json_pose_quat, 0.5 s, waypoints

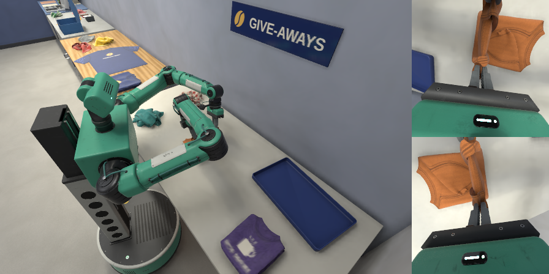R 455 48 160, 20 -25 -95, 22 -93 29, 5. L 589 81 159, -7 -31 -95, -21 93 -29, 6. Base. Camera 270 -779 950, 21 70 -69, 96 -29 0
{"right": {"position": [0.455, 0.048, 0.160], "rotation": [0.138, 0.979, 0.124, 0.084], "gripper": 0.005}, "left": {"position": [0.589, 0.081, 0.159], "rotation": [0.053, 0.101, -0.982, 0.153], "gripper": 0.006}, "base": [0.000, 0.000, 0.000]}

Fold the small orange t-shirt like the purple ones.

{"right": {"position": [0.440, 0.113, 0.116], "rotation": [0.186, 0.970, 0.126, 0.090], "gripper": 0.003}, "left": {"position": [0.575, 0.145, 0.114], "rotation": [0.046, 0.097, -0.974, 0.198], "gripper": 0.005}}
